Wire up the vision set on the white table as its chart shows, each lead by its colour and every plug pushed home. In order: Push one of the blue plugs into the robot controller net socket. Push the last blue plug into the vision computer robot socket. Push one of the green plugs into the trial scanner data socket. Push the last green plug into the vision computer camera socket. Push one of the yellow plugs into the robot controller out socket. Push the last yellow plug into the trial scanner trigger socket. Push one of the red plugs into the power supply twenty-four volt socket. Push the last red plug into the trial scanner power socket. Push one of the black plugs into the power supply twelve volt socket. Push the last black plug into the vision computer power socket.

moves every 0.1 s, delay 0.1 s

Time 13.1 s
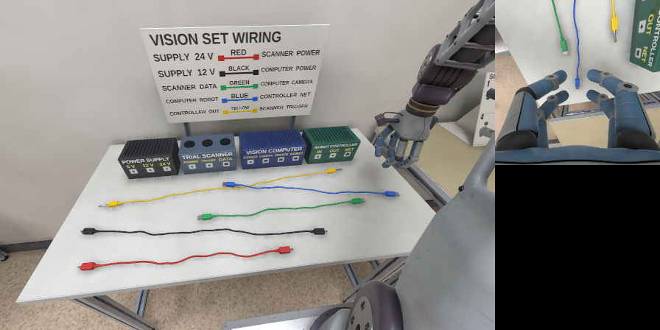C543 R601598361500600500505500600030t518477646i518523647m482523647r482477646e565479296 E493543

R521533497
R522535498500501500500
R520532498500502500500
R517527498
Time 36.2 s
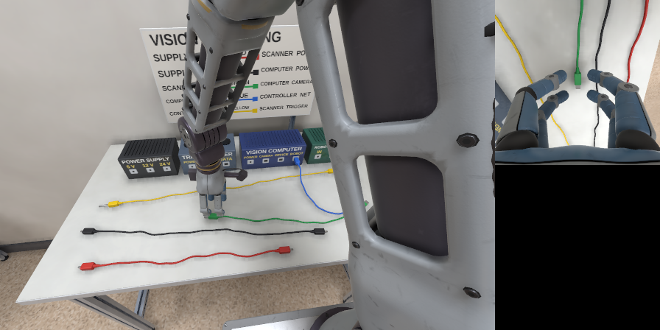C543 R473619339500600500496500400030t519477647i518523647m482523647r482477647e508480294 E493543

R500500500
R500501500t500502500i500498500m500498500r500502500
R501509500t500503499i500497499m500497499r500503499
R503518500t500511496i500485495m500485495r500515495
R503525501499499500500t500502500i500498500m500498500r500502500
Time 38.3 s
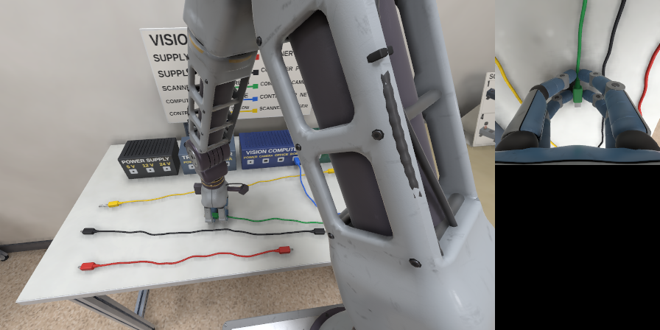C543 R474632339500600500497500400002t519491648i518509648m482515647r482485646e502487303 E493543

R500490500t500535477i500454463m500455468r500544470
R501479502500502500500t500534477
R501474505500511500500i500455464
R502475510500522500500i500459467
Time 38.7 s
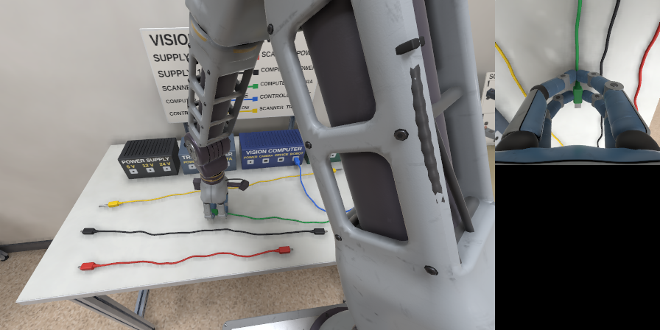C543 R474627340500600500494500400000t519493647i518504646m482512646r482487645e504485300 E493543

R502479514500528499500
R503484518499531499500
R504490520499532499500
R505494522500533500500
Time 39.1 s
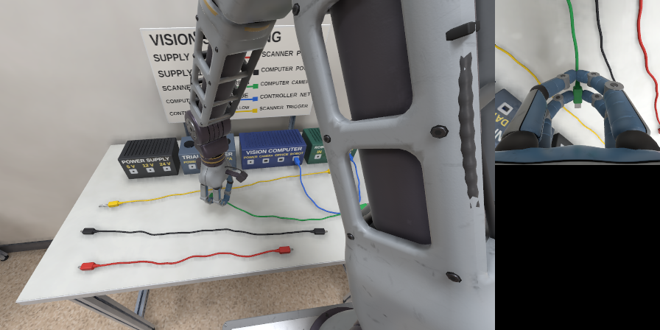C543 R476618347501600499448499414000t518493648i518504646m482512646r482487645e509482299 E493543

R504498524500533500500
R505500524500532499500
R504503524500532499500
R503505523500532500500
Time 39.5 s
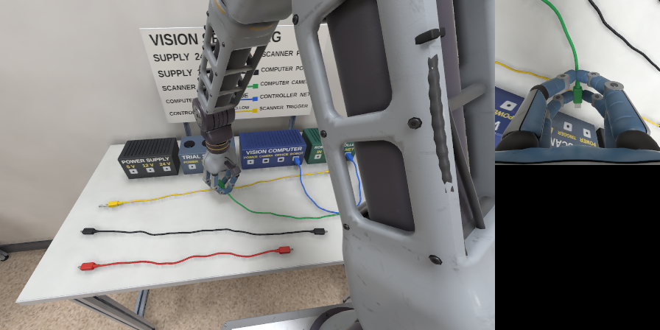C543 R478617356501600499418500443000t518493648i518504645m482512646r482487645e510484303 E493543

R502508523500531500500
R502511523500528500500
R501514520500518500500
R500514515500508500500
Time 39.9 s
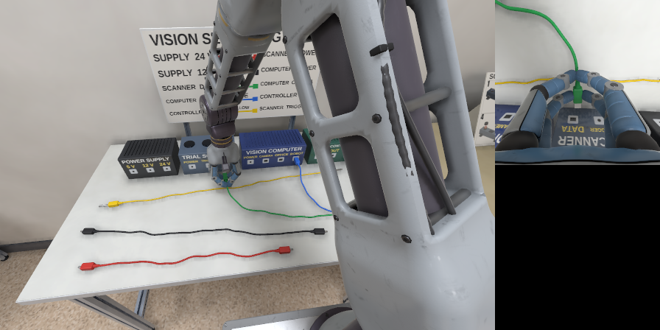C543 R479621366500600498401500483000t518493648i518504645m482512646r482487645e509489310 E493543

R499508508
R499503503
R500500500500500500500
hold
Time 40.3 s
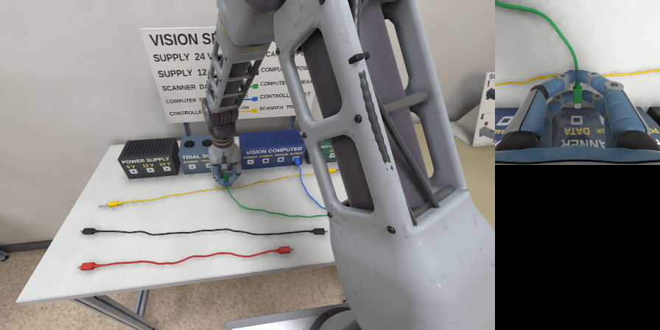C543 R479624369500600498401500487000t518493648i518504645m482512646r482487645e508492314 E493543

hold
hold
R500500506499500501500
R499500513497500501500
R500500516496500501500
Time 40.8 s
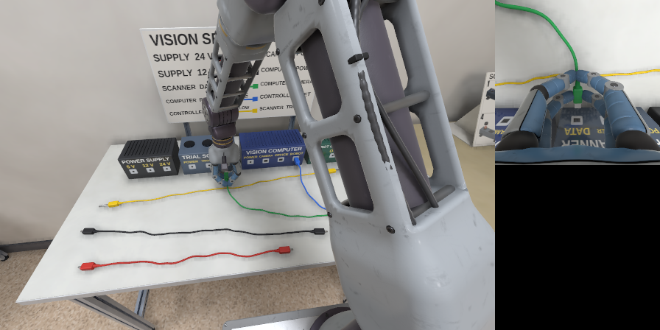C543 R479624370499600497401499487000t518493648i518504645m482512646r482487645e509492315 E493543

R500499516497500502500
R499500513
R498500511
R499500508
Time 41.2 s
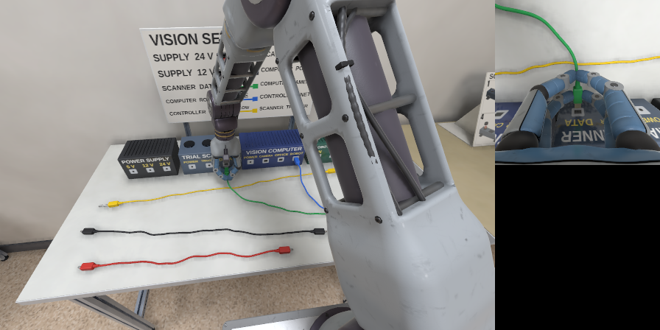C543 R478624376497600493401496487000t518493648i518504645m482512646r482487645e509496319 E493543

R500500507
R500500506
R499500506
R499500507
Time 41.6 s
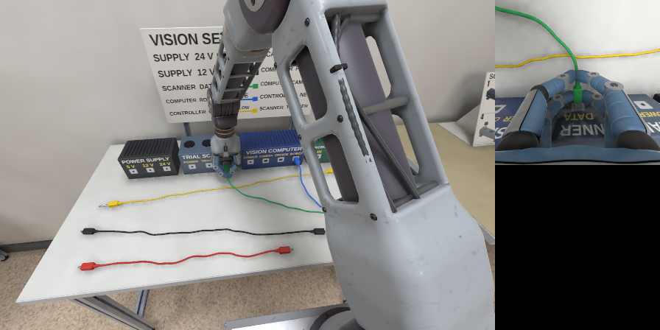C543 R478624379497600493401497487000t518493648i518504645m482512646r482487645e509498321 E493543

R499500507
R499500507
R499499509
R498500510
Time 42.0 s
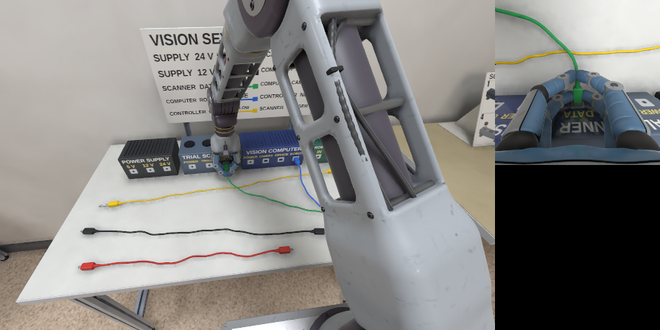C543 R478624381498600492401497487000t518493648i518504645m482512646r482487645e509499322 E493543

R498500510
R499500508
hold
R499500505
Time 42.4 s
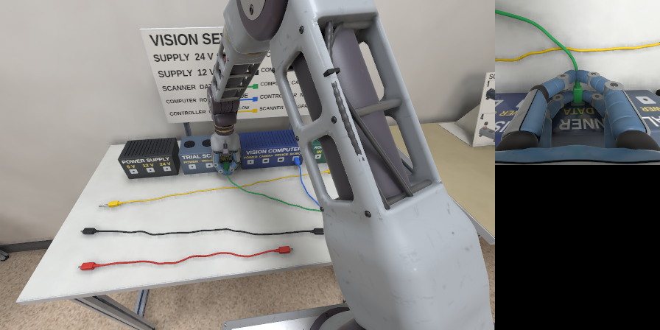C543 R478624382498600492401497487000t518493648i518504645m482512646r482487645e509499323 E493543

R499500502
R500500500
R500500498
hold
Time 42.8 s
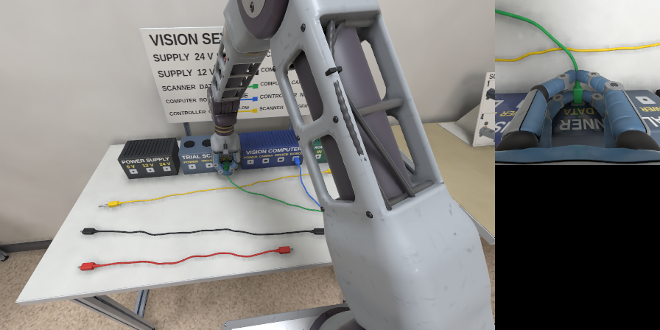C543 R478624382497600493401496487000t518493648i518504645m482512646r482487645e509499322 E493543

hold
R500500500i500460468m500457470r500541472
R500500501t500523485i500471480m500467480r500532482
Rt500502495i500496495m500490494r500509495
Rt500487499i500516501m500508500r500492501
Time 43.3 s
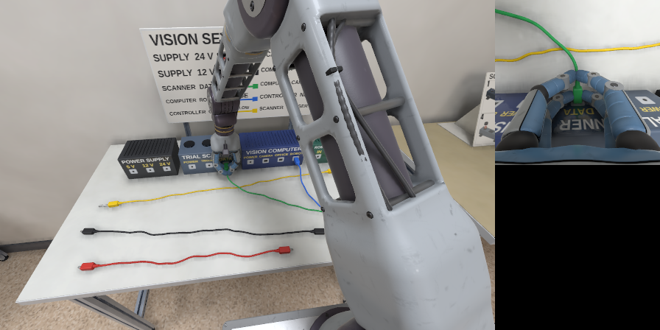C543 R478624382497600493401497487000t518492648i518504645m482512646r482487645e509499322 E493543

Rt500485499i500520501m500511500r500490501
R500498500t500484501i500522503m500512501r500489502
R501490496t500494500i500510501m500507501r500493501
R505481492i500502500m500502500r500498500
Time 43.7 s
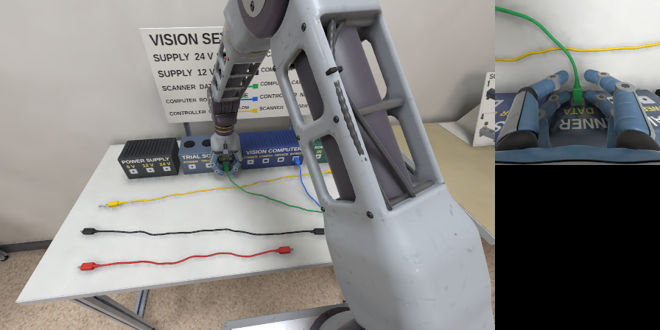C543 R478624382497600493401496487028t518478646i518521646m482521646r482479646e509498322 E493543

R515476487500501500500t500502500
R526477483500503500500m500499500r500501500
R539482479500512500500i500499500
R550489477500521499500
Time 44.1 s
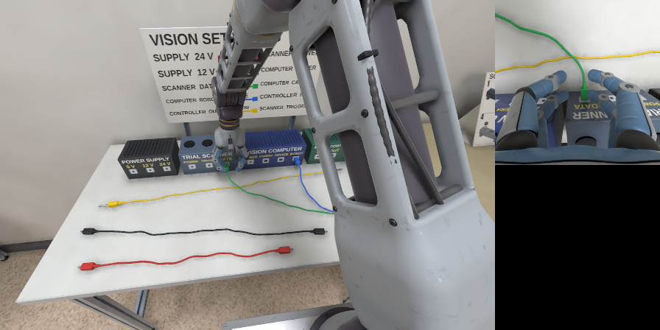C543 R484615376497600493401496489031t518477646i518523646m482524646r482476647e514491315 E493543

R556494477501526499500
R557496477501529499500
R557497476501531498500
R556497476500531498500
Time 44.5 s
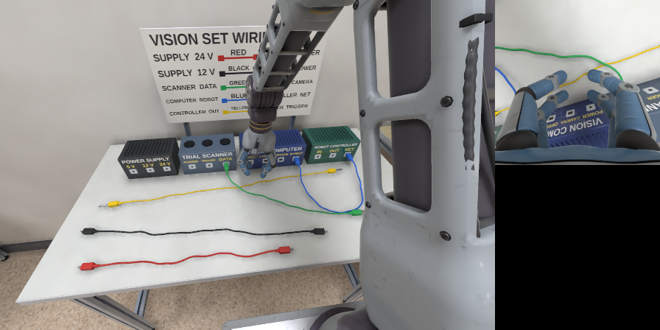C543 R507612367496600496403497525030t518477646i518523646m482523646r482477647e526481305 E493543

R556496476500531498500
R557496475500531498500
R556496474500531498500
R555496474500531497500
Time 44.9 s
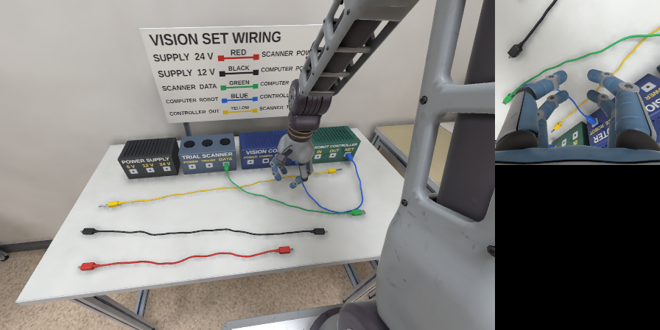C543 R531610356496600499425498566030t518477646i518523646m482523646r482477647e538475296 E493543

R554496474500530497500
R552496476500528498500
R545497479500522498500
R538497482499515498500
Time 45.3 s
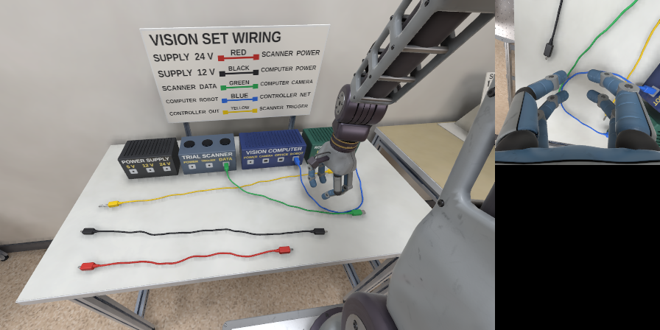C543 R554608345498600500460499592030t518477646i518523646m482523646r482477647e546472286 E493543

R529498486499508499500
R522498490499503499500
R512499495500501499500
hold
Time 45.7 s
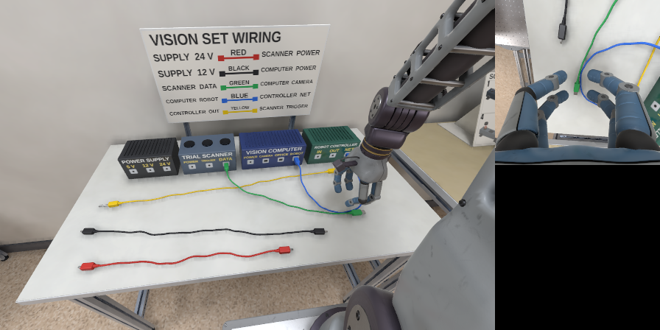C543 R568607338499600500475500597030t518477646i518523646m482523646r482477647e550471282 E493543

hold
hold
R505507502500503500500
R511514504500507500500
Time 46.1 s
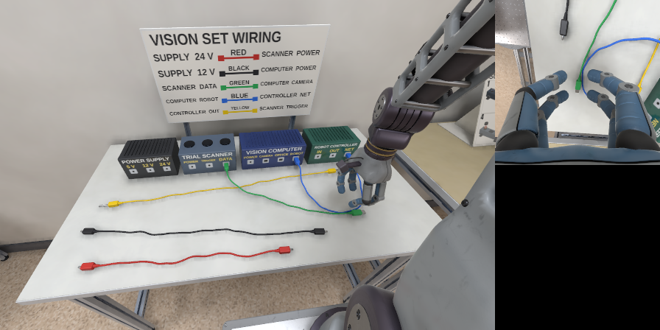C543 R568607338500600500475500597030t518477646i518523646m482523646r482477647e550471282 E493543

R516519506499510500500
R517520507500512500500
R515519507500511500500
R512515504500508499500
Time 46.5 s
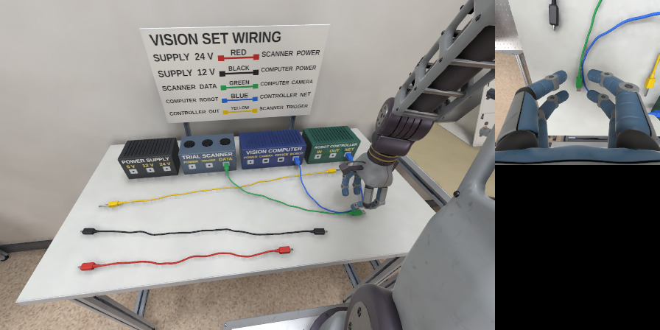C543 R575616341499600500491500600030t518477646i518523646m482523646r482477647e557475293 E493543

R507508503
hold
hold
hold
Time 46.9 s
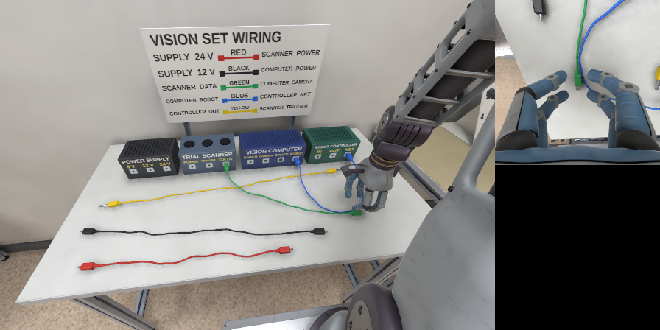C543 R578619342500600500495500600030t518477646i518523646m482523646r482477647e558477295 E493543

R499509499500499500500t500501500i500499500m500499500r500502500
R499518499500498500500t501500500
R500524499500498500500t500508498i500488497m500488497r500513496
R500523499501498500500t500501500i500500501m500499500r500501500
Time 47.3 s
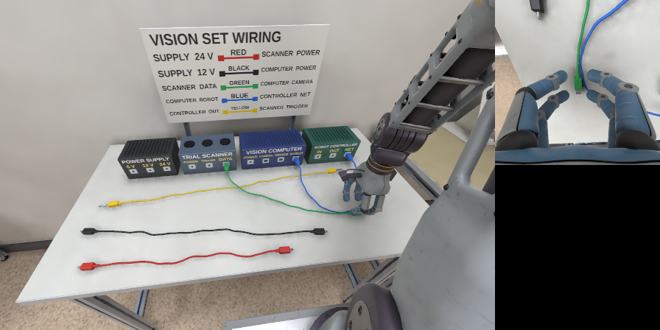C543 R577624341500600500494500600028t519478646i518522646m482522646r482478647e559478298 E493543

R500519500t500502499i500497499m500497499r500504499
R500513500t500509497i500487495m500487495r500513495
R500508500t500499501i500500501m500501501r500499501
R500504499t500501502i500499502m500500502r500500502
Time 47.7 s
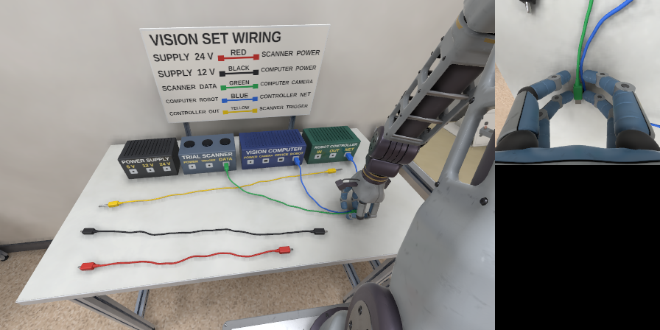C543 R577631341500600500492500600011t518485644i518512643m482513644r482488644e562482305 E493543

Rt500499502i500502503m500506503r500494503
Rt500503501i500497501
R500500500t500505500i500496500
Rt500504500i500495500
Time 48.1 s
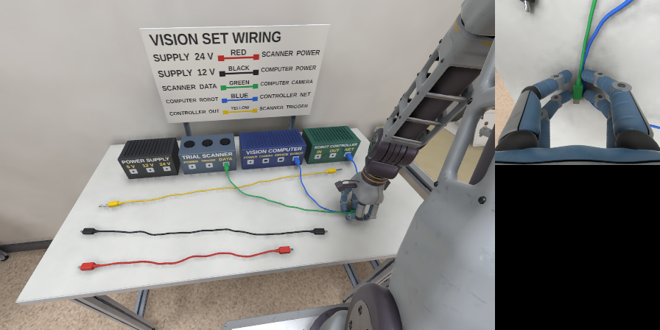C543 R577632341500600500492500600012t518485647i518513647m482518647r482483647e563483305 E493543

Rt500505500i500495500
Rt500505500i500495500
Rt500505500i500495500
Rt500505500i500495500
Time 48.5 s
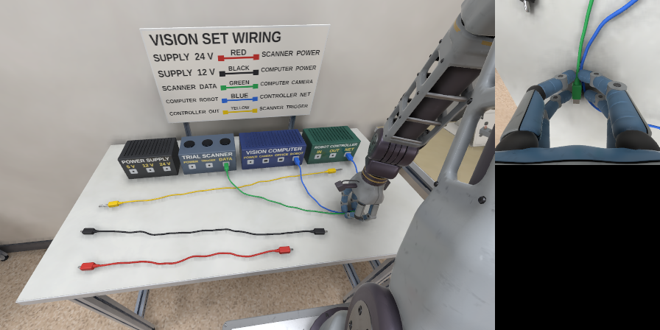C543 R578632341500600500492500600001t518491647i518508647m482519647r482482647e563483305 E493543

Rt500505500i500494500
Rt500506500i500493499
Rt500507499i500497499
Rt500512494i500484492m500486495r500514495
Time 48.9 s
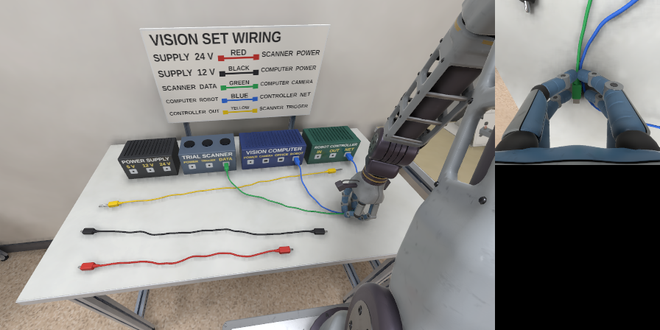C543 R578631341500600501492499600000t518494649i518507648m482519647r482482647e562483305 E493543

Rt500524486i500467479m500469485r500531485
Rt500533476i500454463m500458472r500543472
Rt500532477i500454462m500459473r500541472
Rm500460473
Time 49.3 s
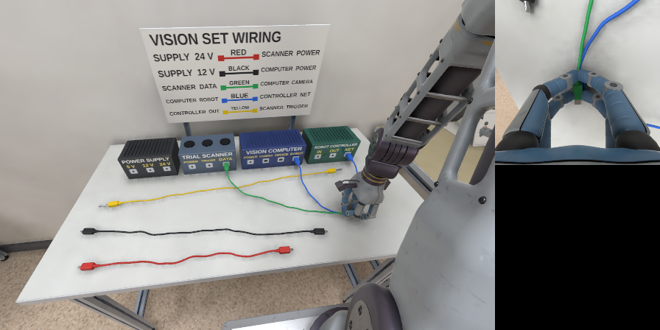C543 R578632341500600500492500600000t518497647i518505647m482513645r482487645e563483305 E493543

hold
R499499500
R499490500
R498480501500499500500
R491471504500494500500
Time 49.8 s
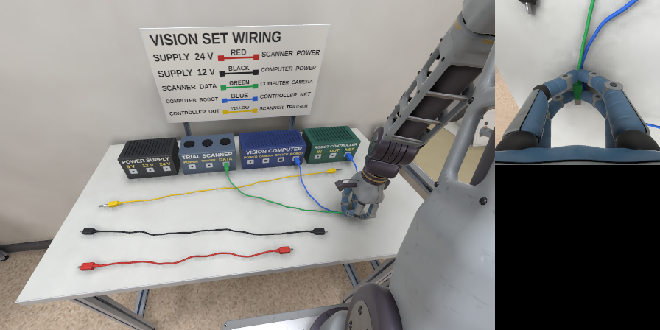C543 R577630341500600500492500600000t518497647i518506647m482512644r482487645e562482304 E493543

R482469508500488501500
R472475512500480501500
R465486515499473500500
R461494517500470500500
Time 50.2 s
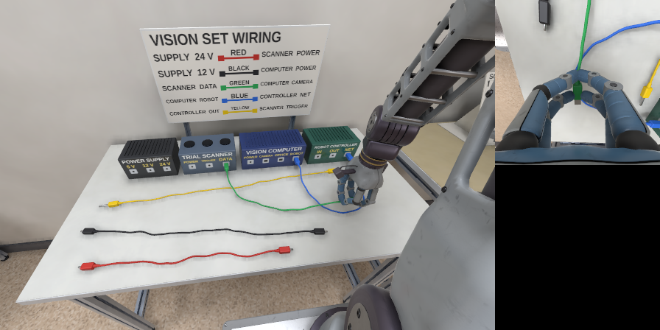C543 R570618344499600500475499597000t518497647i518506647m482512644r482487645e554476295 E493543

R460498517500470501500
R460500517500470501500
R460500517500469501500
R460499516500469501500
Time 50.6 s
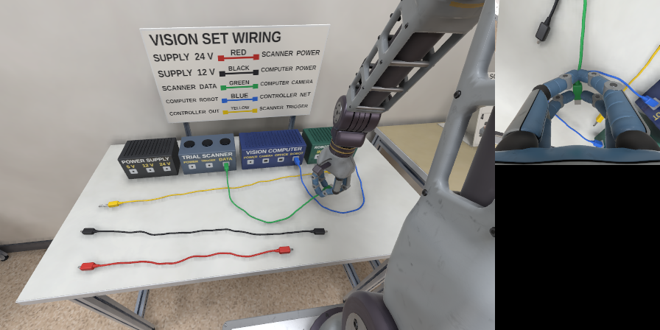C543 R553617352500600500436500577000t519497647i518506647m482512644r482487645e546477298 E493543

R460500517500469501500
R460500516500469501500
R460500517500470501500
R460501518500470500500
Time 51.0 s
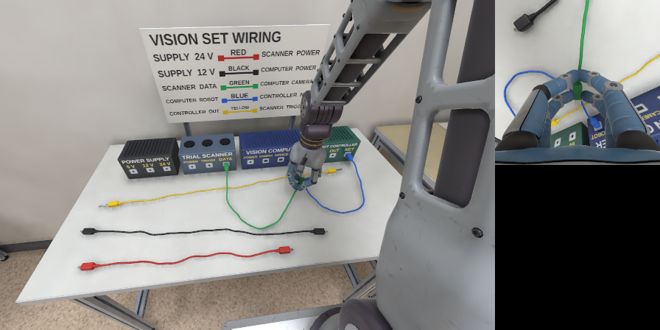C543 R536616359499600499408500539000t519497647i518506647m482512644r482487645e539479302 E493543

R462505519500471500500
R467509521500477501500
R474514522500484501500
R484515518500492500500
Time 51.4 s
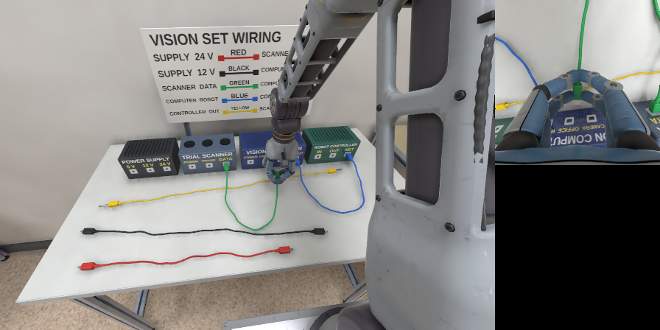C543 R520618367500600498400500500000t519497647i518506647m482512644r482487645e530483309 E493543

R493513513
R498508507500500501500
R500503503
hold
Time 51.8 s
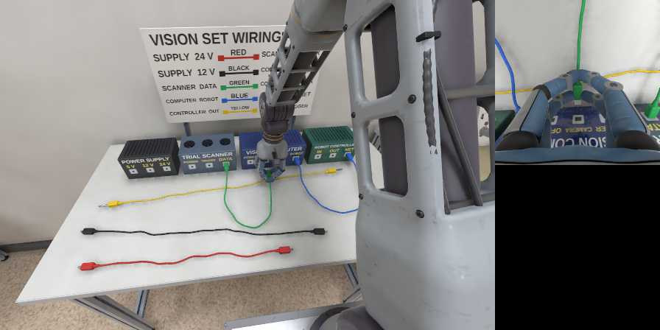C543 R515624373500600498400500492000t519497646i518506647m482512644r482487645e528488316 E493543

Rt500526482i500460470m500467480r500534479
R500500501500499500500t500523486i500464476m500471485r500530484
R500498506499497500500t500521488i500467479m500475487r500527486
R500497512498495500500t500515492i500474486m500482492r500519492
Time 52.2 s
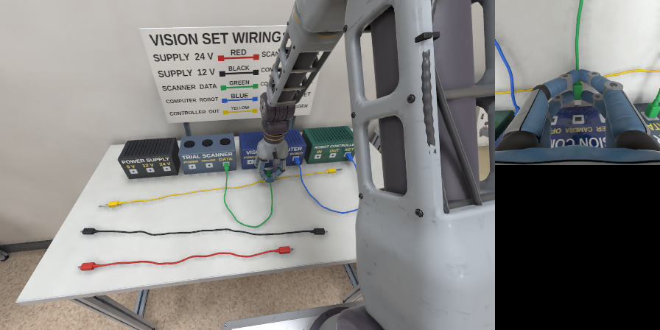C543 R515624373500600498400499492000t519497646i518506647m482513645r482487645e528488316 E493543

R500497516498494501500
R500497516497494501500r500520491
R500498513498496500500
R499499511t500519489i500469481m500477489r500525488
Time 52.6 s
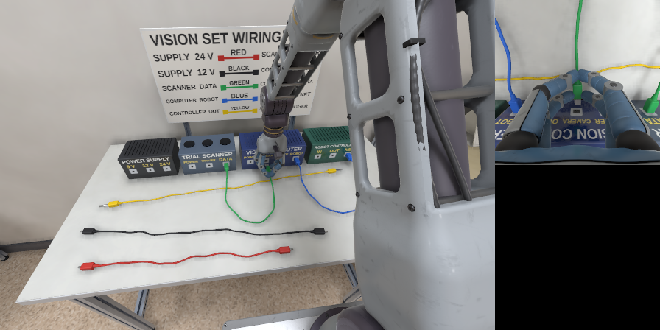C543 R515622379499600495401498484000t519496647i518506648m482513645r482487646e528491319 E493543

R499499509t500516491i500474485m500481491r500520490
R499500508t500519489i500469481m500477488r500525487
R499501508t500517490i500471483m500479490r500522489
R499501508t500516491i500473484m500481491r500521490
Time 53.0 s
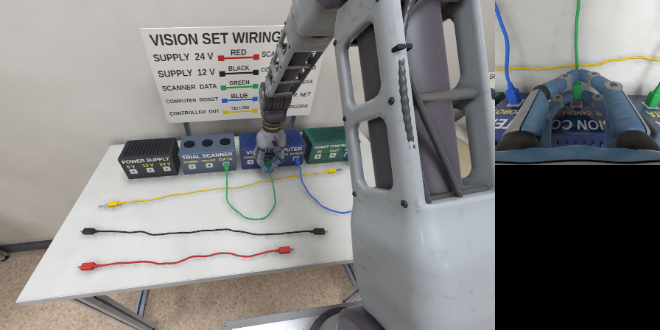C543 R515622383500600494402498482000t519497647i518506648m482513645r482487646e528492321 E493543

R500500506i500474485m500481492r500520491
Rt500519489i500469481m500477489r500524488
Rt500522487i500465478m500472486r500528485
Rt500525484i500462473m500468482r500532481
